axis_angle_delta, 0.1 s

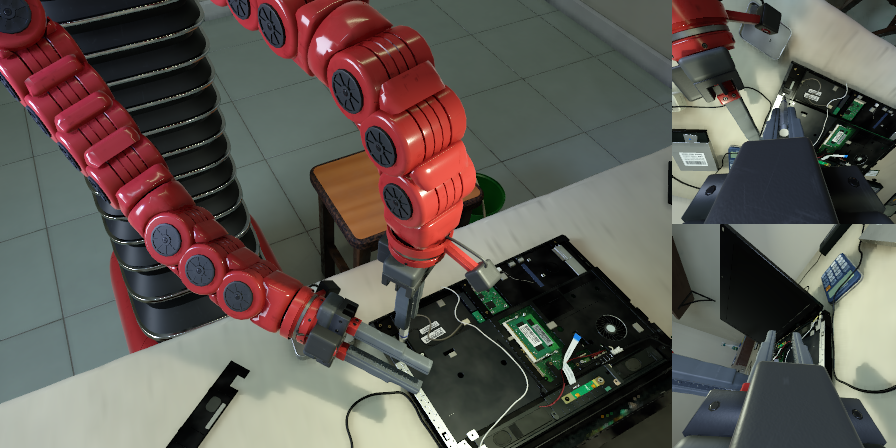R 760 174 112, 77 62 -16, 14 -40 -91, 24. L 691 198 132, 0 0 -100, -50 87 0, 10. Camera 1018 -49 763, -60 27 -75, 43 91 -1

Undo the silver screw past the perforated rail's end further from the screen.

right position: 0.1 -0.2 -0.1; rotation: -0.47 0.75 -0.46 0.4
left position: 0.0 0.0 0.0; rotation: -0.22 -0.91 -0.34 0.1; gripper: 0.0
